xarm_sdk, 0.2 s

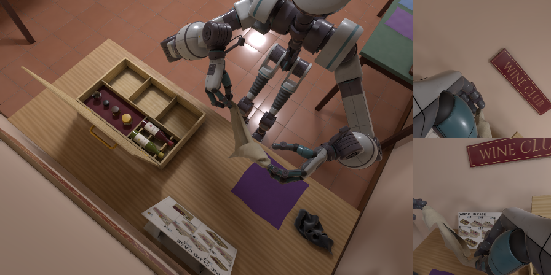R 636 -30 1314, 0 65 -76, 100 -1 0, 0, tips 21 50 153, 30 64 155, 6 61 152. L 737 228 1361, 33 -93 -18, -94 -34 1, 59, tips 21 -18 153, 30 -97 154, 6 -98 154. Base. Camera 1156 166 2197, -36 -18 -91, -59 80 8
right.set_servo_cartesian([636.0, -29.7, 1314.0, -179.9, -40.2, 89.4])
right.set_gripper_position(0)
right.move_thumb(20.7, 50.3, 153.0)
right.move_index(29.9, 63.9, 155.3)
right.move_middle(5.8, 61.3, 152.2)
left.set_servo_cartesian([737.5, 228.0, 1360.5, 177.9, -79.8, -68.2])
left.set_gripper_position(424)
left.move_thumb(20.9, -18.1, 153.1)
left.move_index(29.6, -97.4, 154.3)
left.move_middle(5.7, -98.1, 154.0)
base.move(0.0, 0.0, 0.0)

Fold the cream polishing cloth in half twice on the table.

right.set_servo_cartesian([636.0, -29.5, 1314.0, -179.8, -40.1, 89.4])
right.move_thumb(26.3, 87.4, 134.9)
right.move_index(28.5, 36.3, 142.1)
right.move_middle(6.7, 52.7, 147.4)
left.set_servo_cartesian([739.5, 233.0, 1360.5, 177.9, -79.8, -68.3])
left.set_gripper_position(427)
left.move_thumb(21.0, -17.8, 153.1)
left.move_index(29.5, -97.6, 154.3)
left.move_middle(5.7, -98.5, 154.0)
base.move(0.0, -0.2, 0.0)
